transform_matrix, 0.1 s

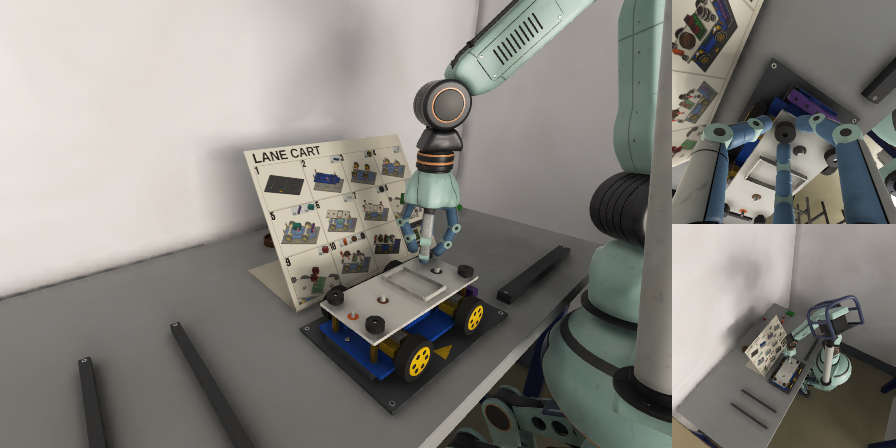R 219 210 94, 0 0 -100, -100 -5 0, 32, tips 0 -24 147, 21 12 146, -21 12 147. Base. Camera -94 687 360, 71 -60 -37, -64 -77 0
matrix: 0.047 -0.999 0.001 0.219 -0.999 -0.047 -0.001 0.210 0.001 -0.001 -1.000 0.094; gripper: 0.032; thumb: 0.000 -0.024 0.147; index: 0.021 0.012 0.146; middle: -0.021 0.012 0.147
base: 0.000 0.000 0.000

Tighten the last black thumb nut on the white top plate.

matrix: 0.509 -0.861 0.002 0.220 -0.861 -0.509 0.000 0.211 0.001 -0.002 -1.000 0.094; thumb: 0.000 -0.024 0.146; index: 0.021 0.012 0.147
